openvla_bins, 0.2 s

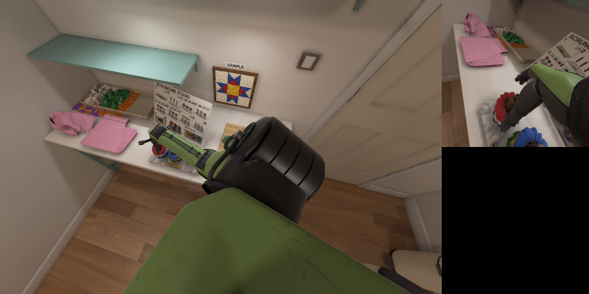R -374 -20 836, -24 59 78, -46 -77 44, 96, tips 15 -12 123, 24 106 124, 7 106 125, -10 40 66. Base. Head -58 60. Camera 1611, 0 -50 -87

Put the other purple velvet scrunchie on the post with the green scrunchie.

128 135 142 128 127 126 255 128 128 128 128 128 128 128 128 128 128 128 128 128 128 128 128 128
